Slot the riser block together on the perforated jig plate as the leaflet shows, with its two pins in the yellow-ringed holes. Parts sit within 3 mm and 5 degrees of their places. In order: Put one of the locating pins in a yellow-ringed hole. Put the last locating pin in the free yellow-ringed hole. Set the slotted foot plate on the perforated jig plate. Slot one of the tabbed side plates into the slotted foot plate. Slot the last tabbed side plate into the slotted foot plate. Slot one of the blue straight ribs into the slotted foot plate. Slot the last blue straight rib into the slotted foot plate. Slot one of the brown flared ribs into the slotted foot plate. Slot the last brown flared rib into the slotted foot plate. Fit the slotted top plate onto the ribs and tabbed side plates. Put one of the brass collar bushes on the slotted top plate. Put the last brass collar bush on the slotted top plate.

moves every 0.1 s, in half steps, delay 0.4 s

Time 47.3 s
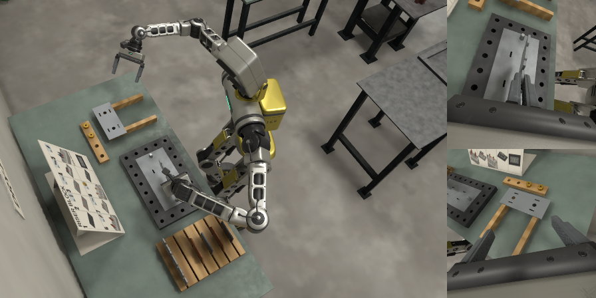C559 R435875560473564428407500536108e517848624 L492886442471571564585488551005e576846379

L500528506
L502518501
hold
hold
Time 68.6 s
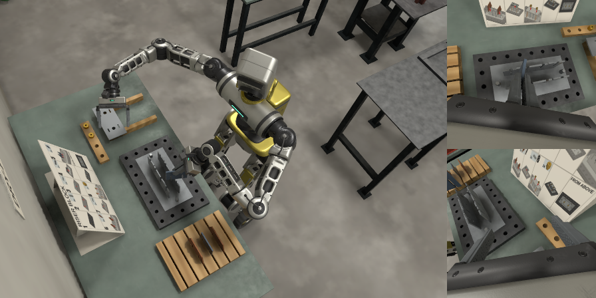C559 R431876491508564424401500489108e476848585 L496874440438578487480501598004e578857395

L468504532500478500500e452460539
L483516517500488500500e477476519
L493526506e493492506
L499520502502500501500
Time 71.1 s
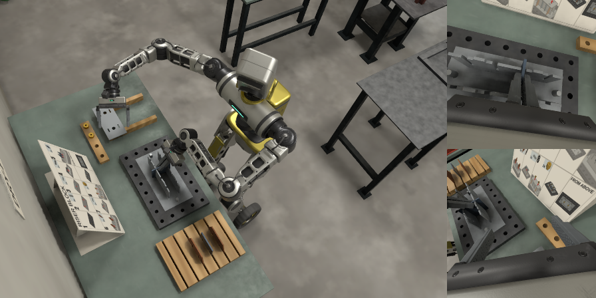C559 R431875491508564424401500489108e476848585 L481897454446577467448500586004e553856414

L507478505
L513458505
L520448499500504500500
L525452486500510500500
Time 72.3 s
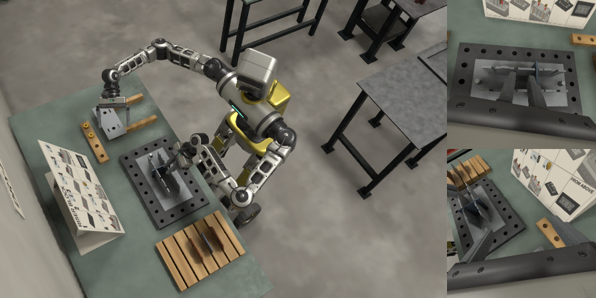C559 R431876491508564424401500489108e476848585 L490886445440577478466500594022e566850400

L540502436501536498500
L541502434500536500500
L541504434500536500500
L541506434500536500505
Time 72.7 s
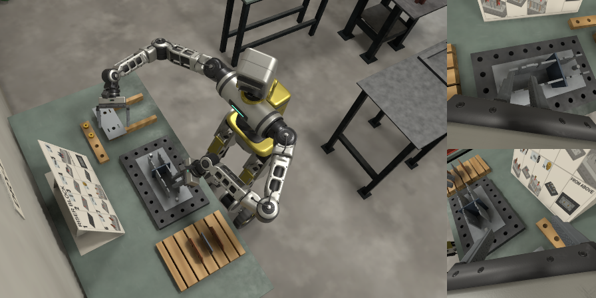C559 R431875491508564424401500489108e476848585 L499886431437577495493501600027e590847389

L541508434500536500500
L543508433500536500497
L543508433500538500500
L543508435498538499500
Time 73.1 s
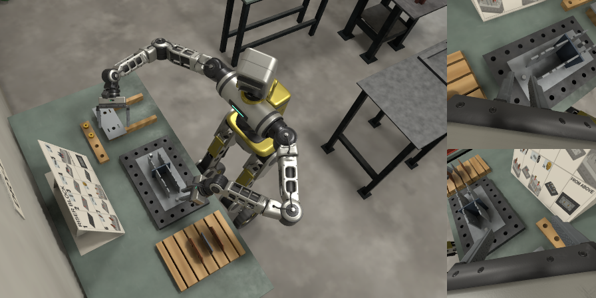C559 R431875491508564424401500489108e476848585 L508887417438578512520500598027e610843386

L543510435498538499500
L543510435500538500500
L543510435500536500500
L543508435498536499500
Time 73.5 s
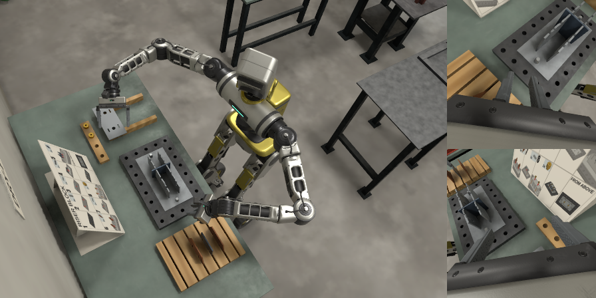C559 R431875491508564424401500489108e476848585 L517888402443577528545500589029e620843387

L543508435498536499500
L541508439500534500500e465498495
L532506452500526500500
L522504466498518499500
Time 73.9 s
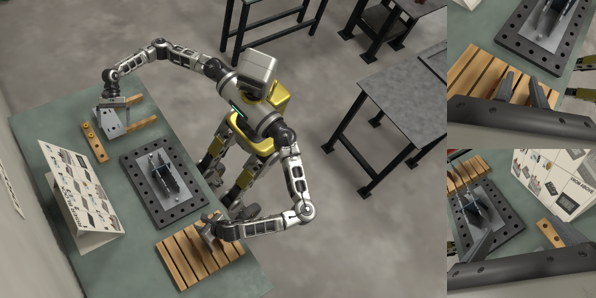C559 R431875491508564424401500489108e476848585 L527890388453577543567500574029e621844387

L513504484498510499500
L504502495
hold
hold
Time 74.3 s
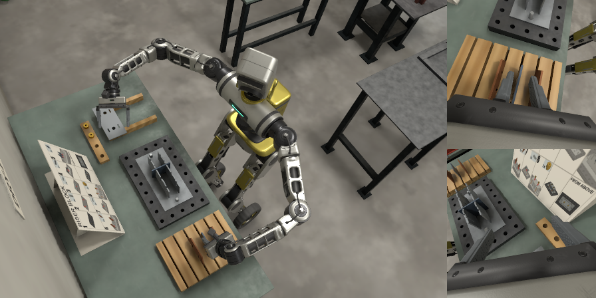C559 R431875491508564424401500489108e476848585 L535892375464577553583500556029e615844386

hold
L496516505501500498495
L491534512501500498492
L488540515
L489534513
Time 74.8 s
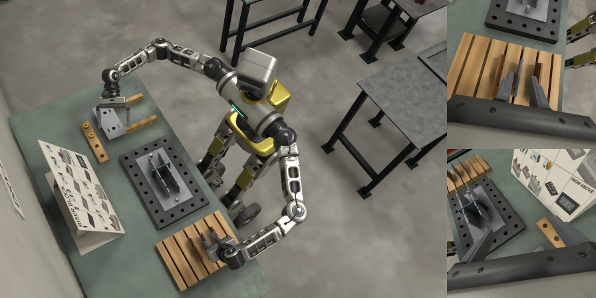C559 R431876491508564424401500489108e476848585 L537892373467578554585500552029e613844386

L492532510
L494528509
L498516506
L499504502
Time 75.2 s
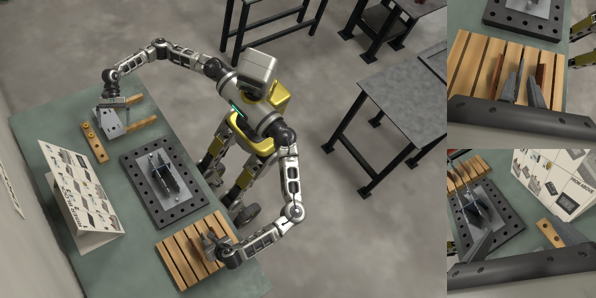C559 R431876491508564424401500489108e476848585 L535898375468578554585499552021e612847387

hold
L500500500500500500478
hold
hold
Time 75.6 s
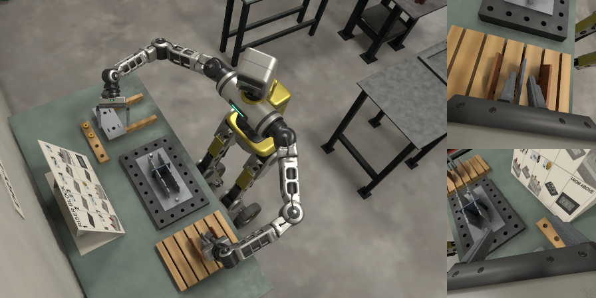C559 R431876491508564424401500489108e476848585 L534903377468578554585499552021e611849387

hold
hold
hold
L500476500
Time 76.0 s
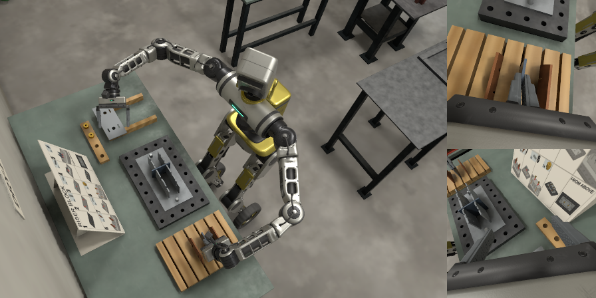C559 R431876491508564424401500489108e476848585 L534903377467578554585500552004e611849387

L500448500
L500424500
L500412500
L500410500
L496416505500498500500
L487432516500490500500
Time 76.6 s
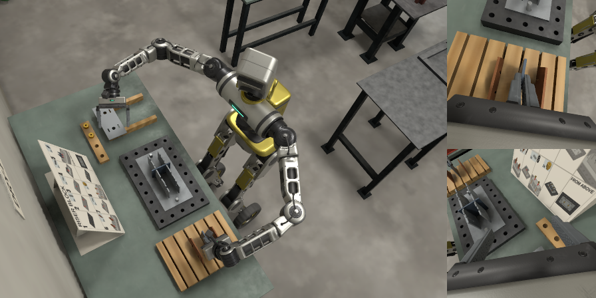C559 R431876491508564424401500489108e476848585 L534896377468578554585499552004e612847387

L478452530500480500500
L468476543501472503500e525490501
L463492550501466503500e527494502
L462498554500464500500e523496502
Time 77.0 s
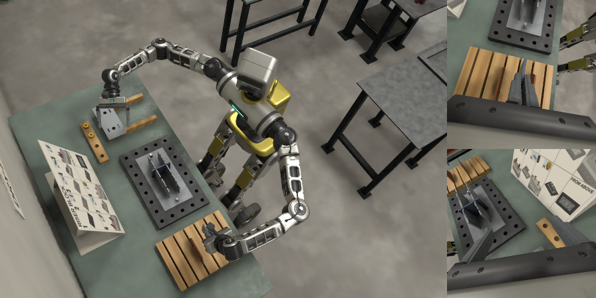C559 R431876491508564424401500489108e476848585 L533878378467578553584500554004e613841386

L461498556500464500500e514492501
L458498557500464500500e508494501
L461500556500462500500e500498500
L462500554502462501500e492498499
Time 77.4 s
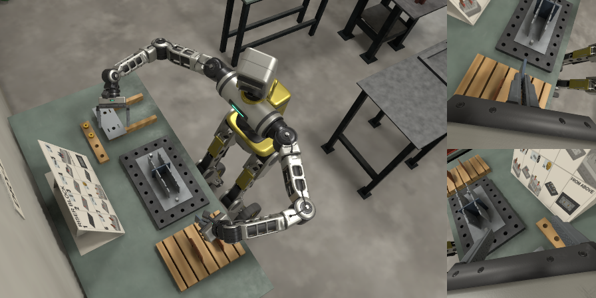C559 R431876491508564424401500489108e476848585 L526874387456578544571500571004e618839386

L462498554502462501500e482490497
L461498556500464500500
L461498556500464500500
L462498554502462501500
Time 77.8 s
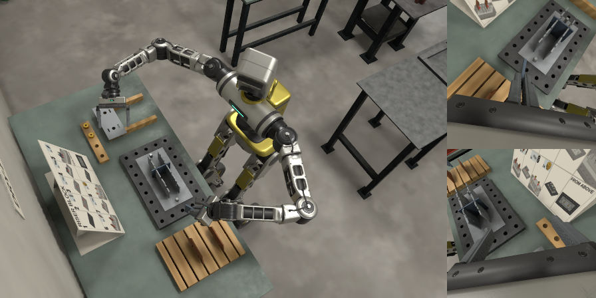C559 R431876491508564424401500489108e476848585 L517874399446578530548500587004e619838386

L464500553502462501500
L464498553500462500500
L464498554500462500500
L464498554500462500500
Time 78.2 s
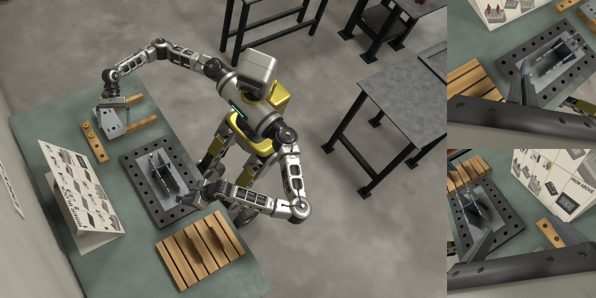C559 R431876491508564424401500489108e476848585 L509874411439578514523500597004e613836386

L464498553502462501500
L464498553502462501500
L466498553500462500500
L466498553500464500500
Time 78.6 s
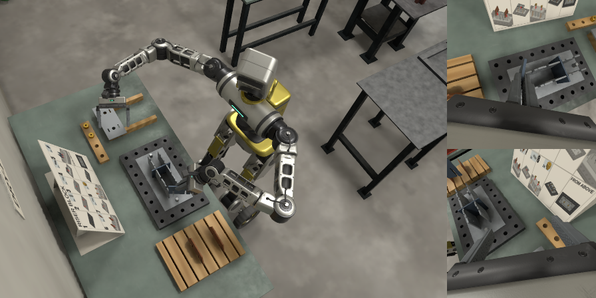C559 R431876491508564424401500489108e476848585 L501874423438578497495500600004e598835386

L469498552500466500500
L474500544499470502500e425494548
L480504533499478502500e445496541
L488518519502488501500e472504523
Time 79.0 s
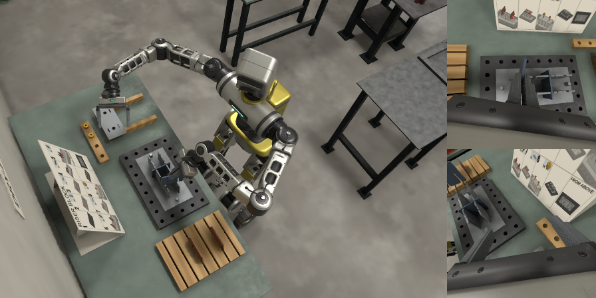C559 R431876491508564424401500489108e476848585 L493873434441578480467500594004e577835392

L495528507
L500520500500498500500
hold
hold
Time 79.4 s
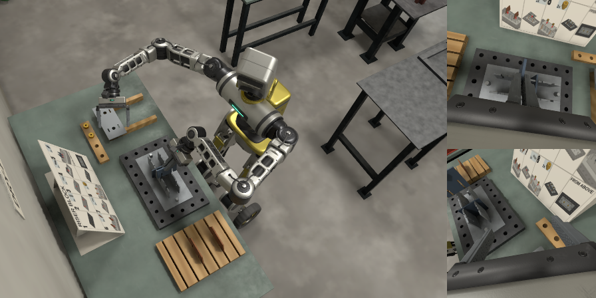C559 R431876491508564424401500489108e476848585 L487874443446578468449500586004e561834402

hold
L501506503
L500514504
L499524504
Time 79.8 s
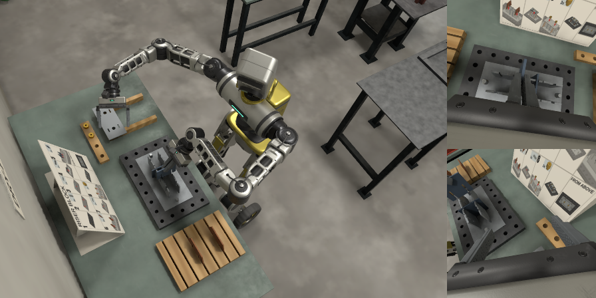C559 R431875491508564424401500489108e476848585 L487878443446578467448500585004e559835403

L500530500
L502534501
L502538501
L500538500
L500536500
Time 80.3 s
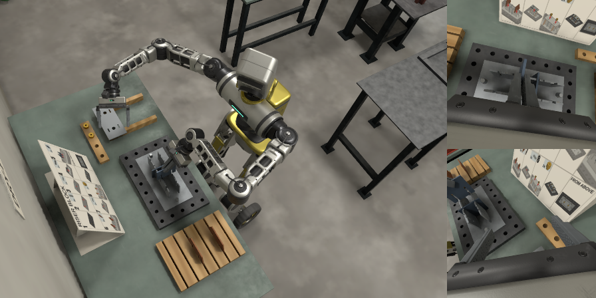C559 R431876491508564424401500489108e476848585 L487881444446578467448500585004e559837403

L502532501
L502528501
L502524501
L501520503
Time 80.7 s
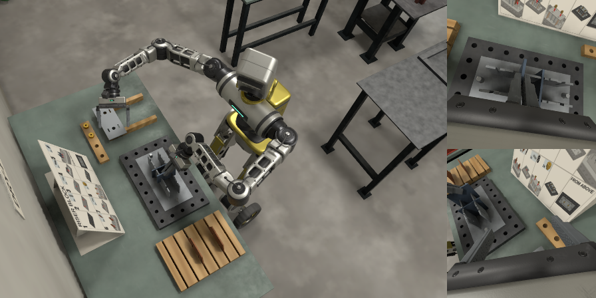C559 R431876491508564424401500489108e476848585 L487889444446578467448500585004e559842404

L501512503
hold
hold
L500498500500500500500
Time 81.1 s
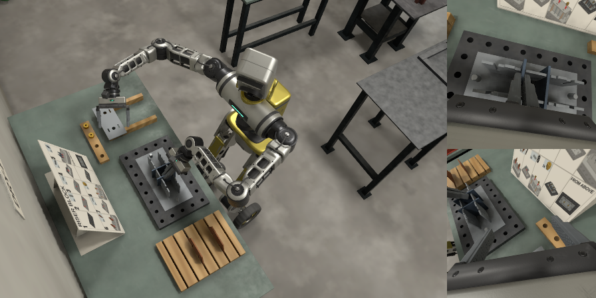C559 R431876491508564424401500489108e476848585 L487896444446578467448500585004e560845404

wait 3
L500500500500500500514
L500500500500500500513
hold
hold
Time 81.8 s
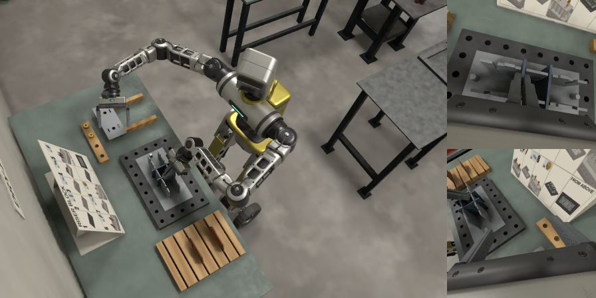C559 R431876491508564424401500489108e476848585 L487897444446578467448500585004e560846404

L504492501
L509474506501502498500
L515458506500504500500
L522450500500508500500
L529456488500512500505
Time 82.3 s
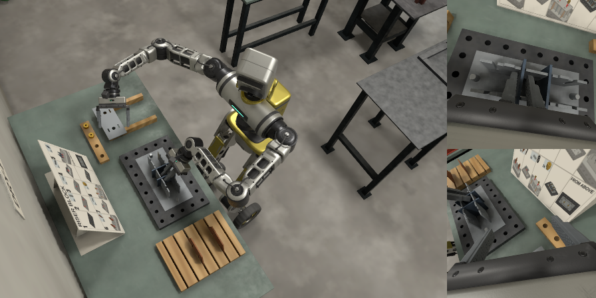C559 R431876491508564424401500489108e476848585 L487897444446578467448500585017e560846404

L531474471500520500500
L534492457500528500500
L539500451500534500500
L541502450500536500500
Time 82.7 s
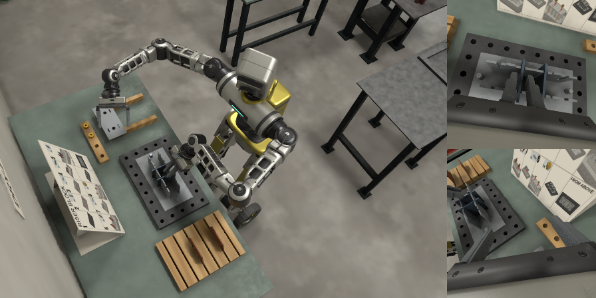C559 R431876491508564424401500489108e476848585 L490889444445578469451500587017e561842402

L543500450500536500500e610486462
L544500449501536498505e607484473
L542502448501536498500e606488482
L542504448500536500500e601486490
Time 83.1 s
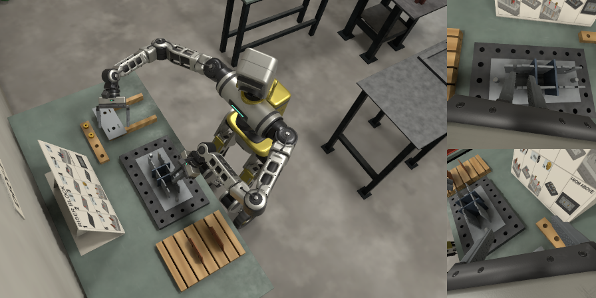C559 R431876491508564424401500489108e476848585 L498886436440578480469500595022e577840392

L544504449500536500500
L544502449500536500500
L545504447500536500500
L545506447500536500505
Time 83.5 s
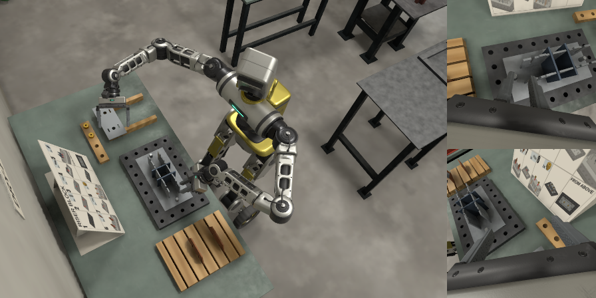C559 R431875491508564424401500489108e476848585 L507886425438578497495500600027e601837386

L544506449500536500500
L546508449498538499497
L546510449498538499500
L546508449500538500500
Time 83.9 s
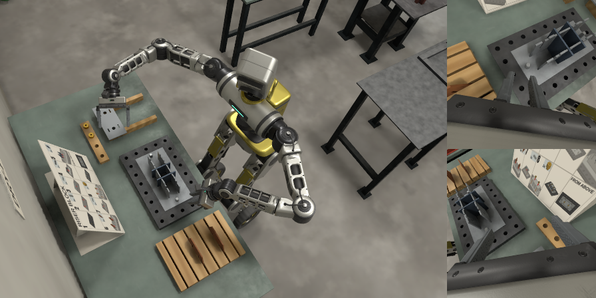C559 R431875491508564424401500489108e476848585 L517887414439578514522500598027e620835386

L546508449500536500500
L546508449500536500500
L548510448500538500500
L547508447500538500500
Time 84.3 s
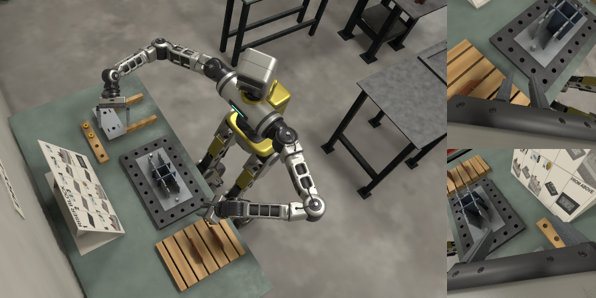C559 R431875491508564424401500489108e476848585 L527888402445578529547500588029e629836388

L546510449500536500500
L541508456500532500500
L531506465498524499500
L520504476498516499500
